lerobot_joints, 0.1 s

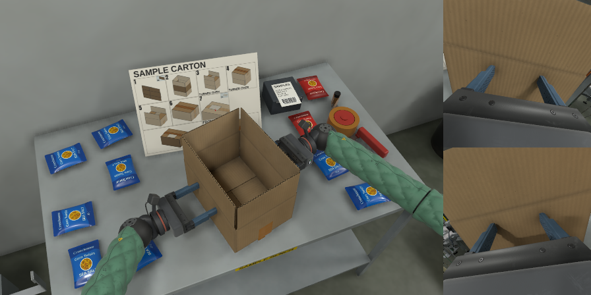R joints 29 17 -31 67 -61 79 -90, 800 -26 136, -15 99 0, 99 15 -9, 90. L joints 42 48 -73 80 -8 53 -117, 765 202 137, 15 -99 0, -98 -15 9, 90. Torso joints 862. Base. Camera 240 385 1110, 55 -25 -80, -39 -92 2
{"right_j1.pos": 28.8, "right_j2.pos": 17.1, "right_j3.pos": -30.8, "right_j4.pos": 67.0, "right_j5.pos": -61.2, "right_j6.pos": 79.0, "right_j7.pos": -89.6, "right_grip.pos": 82, "left_j1.pos": 41.7, "left_j2.pos": 48.3, "left_j3.pos": -73.1, "left_j4.pos": 79.9, "left_j5.pos": -7.6, "left_j6.pos": 53.0, "left_j7.pos": -117.3, "left_grip.pos": 82, "t1.pos": 862.1, "forward.pos": 0.0, "left.pos": 0.0, "turn_left.pos": 0.0}

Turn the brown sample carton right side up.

{"right_j1.pos": 28.6, "right_j2.pos": 16.4, "right_j3.pos": -30.6, "right_j4.pos": 66.2, "right_j5.pos": -61.8, "right_j6.pos": 79.1, "right_j7.pos": -93.8, "right_grip.pos": 82, "left_j1.pos": 40.8, "left_j2.pos": 47.4, "left_j3.pos": -72.1, "left_j4.pos": 79.1, "left_j5.pos": -8.5, "left_j6.pos": 53.1, "left_j7.pos": -120.8, "left_grip.pos": 82, "t1.pos": 862.2, "forward.pos": 0.0, "left.pos": 0.0, "turn_left.pos": 0.0}
